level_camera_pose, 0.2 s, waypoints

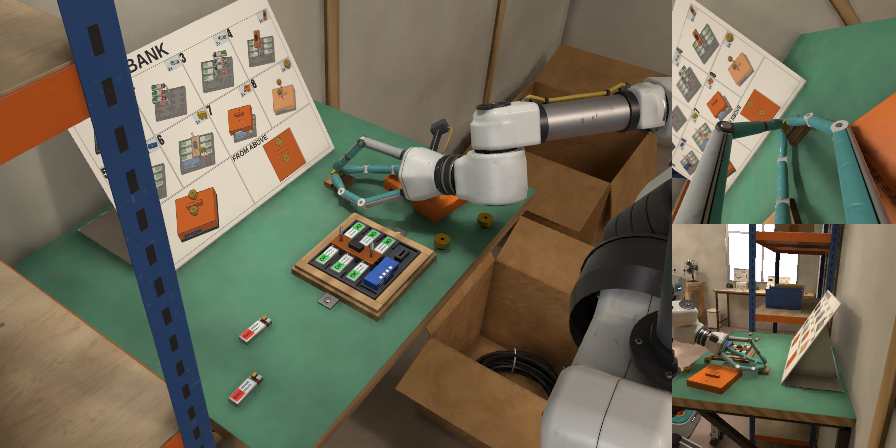R 3 700 925, -76 37 54, 33 93 -16, 10, tips 0 -8 197, 12 4 198, -12 4 198. Camera 1582, 0 66 75, 100 1 0
R501675481424537554533593484010t500500500i500500500m500500500

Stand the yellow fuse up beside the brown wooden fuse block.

R501675481424537554533593484000i493499498m507499498
